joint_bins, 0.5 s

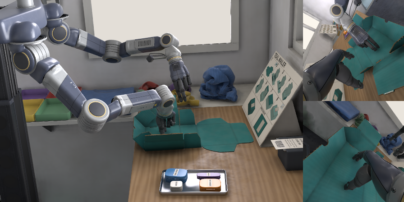R joints 21 52 -71 61 82 -65 -65, 517 -11 16, 2 2 -100, -1 100 2, 90, tips 13 -7 124, 24 97 126, 6 98 125, -10 40 64, -21 39 58. L joints 31 64 -63 63 84 -73 -73, 605 121 138, 24 1 -97, -3 100 0, 93, tips 15 7 124, 23 -100 126, 6 -103 125, -10 -40 66, -21 -39 60. Torso joints 622. Base. Camera 538 -1770 810, -3 94 -34, 100 1 -6

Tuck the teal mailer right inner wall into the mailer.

127 127 129 124 128 129 125 231 128 128 128 128 128 128 128 128 128 128 128 128 128 128 128 118 124 129 108 128 134 115 124 128 114 127 128 141 128 128 142 128 128 128 128 128 128 128 128 128 128 128
